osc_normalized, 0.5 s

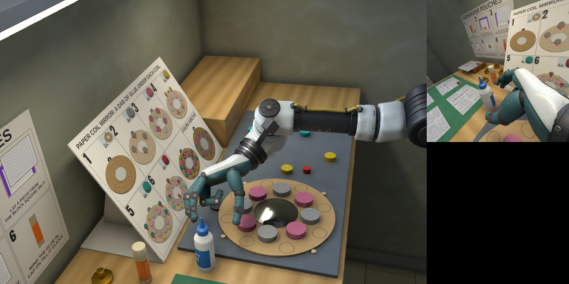R 556 -196 84, 6 79 -61, 98 7 19, 67, tips 15 6 124, 23 88 125, 6 88 125, -10 40 66, -22 39 60. Base. Camera 465 486 684, 10 -84 -53, -99 -8 -7

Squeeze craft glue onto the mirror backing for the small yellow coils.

[0.059, 0.112, -0.052, 0.404, 0.168, -0.326, -0.40, 0.000, 0.000, 0.000, 0.000, 0.000, 0.000, 0.000, 0.000, 0.000, 0.000, 0.000, 0.000, 0.000, 0.000, 0.000, 0.000, 0.000, 0.000]
